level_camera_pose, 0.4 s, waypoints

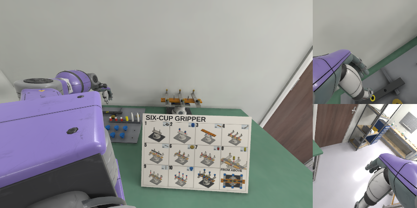R 460 40 -347, 0 100 0, 96 0 29, 96, tips 15 -12 123, 21 106 124, 4 106 125, -13 107 122. L -353 379 673, 0 100 2, -6 2 -100, 33, tips 15 -23 124, 24 -71 126, 6 -71 126, -10 -40 66. Base. Head 63 32. Camera 516, 0 52 85, 100 0 0
R615510163500600500596500529096t500500500i500500500m500500500r500500500 L412595418500600502494502400033t500500500i500500500m500500500r500500500 B500500500 E500500

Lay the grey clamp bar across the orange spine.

L410623418500600502495502400034m500499500 B499500500
